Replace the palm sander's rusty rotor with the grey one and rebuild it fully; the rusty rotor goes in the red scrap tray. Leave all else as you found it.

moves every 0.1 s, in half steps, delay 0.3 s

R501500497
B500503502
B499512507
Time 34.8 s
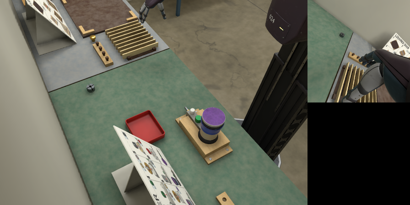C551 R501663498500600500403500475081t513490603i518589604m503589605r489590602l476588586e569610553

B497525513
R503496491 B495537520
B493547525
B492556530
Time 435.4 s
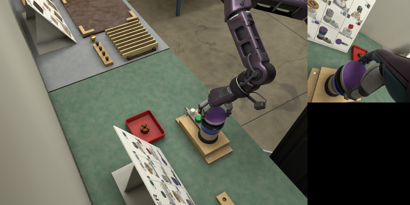C551 R551672376502600502400502501070t512499605i520581605m505582605r491536547l481535542e561595433

R501508497
R504504499
hold
R504502499502500499500
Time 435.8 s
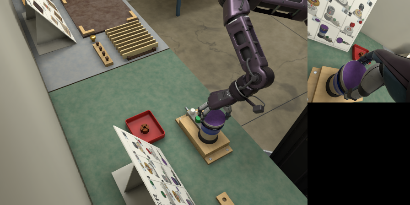C551 R551675376501600502400501501070t512499605i520581605m505582605r491536547l481535542e561597432

hold
hold
hold
R502496499
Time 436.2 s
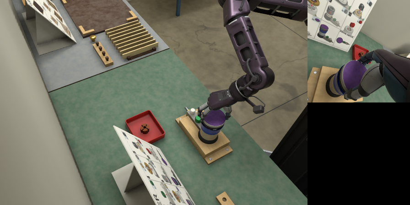C551 R551675376501600502400501501070t512499605i520582605m505582605r491536547l481535542e561597432

R502492499
R504492499
hold
hold
R504496499
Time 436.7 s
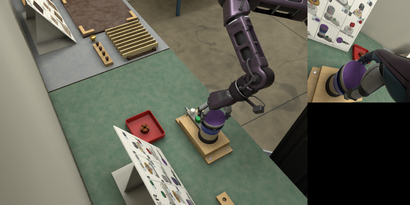C551 R551675376501600503400501501070t512499605i520581605m505582605r491536547l481535542e561597432

R504498499t500514501i500492501m500492500
Rt500505500i500497500m500497500
Rt500499500i500501500m500501500
Rt500497500i500503500m500503500
Rt500495500m500505500
Ri500504500
Rt500497500i500502500m500502500r500499502l500499502
Rr500499503
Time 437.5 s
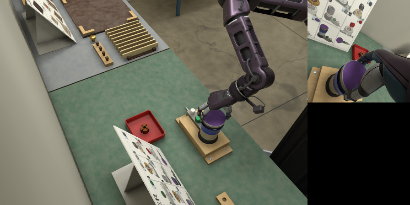C551 R551675376501600503400501501074t512497604i520584605m505584605r491536547l481535542e561597432

R502494499t500497499i499502499m500502500r501497504l501499505
R502468499r500499505l501500503e506470506
R505440496l500500502e513438500
R523426486i500501500r500501503l500500501e517416480
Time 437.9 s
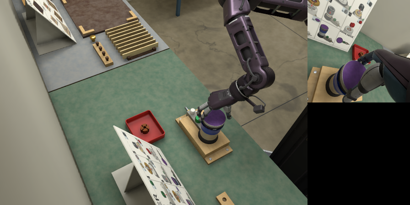C551 R551675376501600503400501501081t512493604i520587605m505588605r491535549l481534544e561597432

R545428475r500500502l500500501e520408458
R564438463r500500502l500500501e526402431
R569446459l500500501e535402419
R550466471e529432440
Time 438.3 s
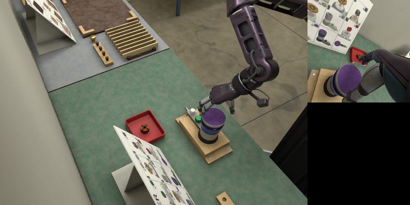C551 R552666375501600502400501501081t512490603i520589604m505590605r491534553l482534547e563588431

R524484488l501500501
hold
hold
Rl500499501
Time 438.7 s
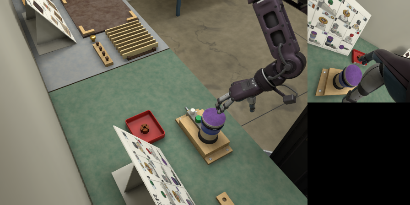C551 R563656369501600502400501501081t512490603i520589604m505590605r491534555l481534549e568571418

hold
hold
hold
hold
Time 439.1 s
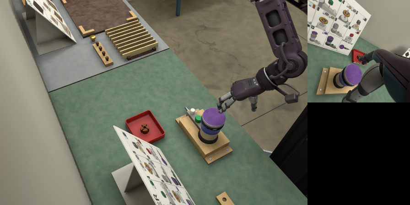C551 R563656369502600502400501501081t512490603i520589604m505590605r491534555l482533549e568570418

hold
hold
hold
hold
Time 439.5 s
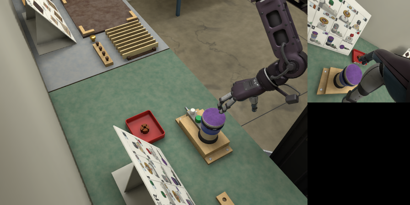C551 R563656369501600503400501501081t512490603i520589604m505590605r491534555l482533550e568570418

hold
hold
hold
hold
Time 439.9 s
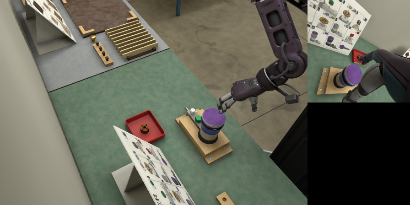C551 R563656369501600503400501501081t512490603i520589604m505590605r491534555l482533550e568570418

hold
hold
hold
hold
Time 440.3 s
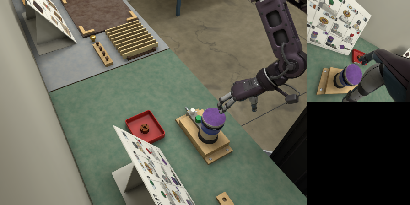C551 R563656369501600503400501501081t512490603i520589604m505590605r491534555l482533550e568570418

done
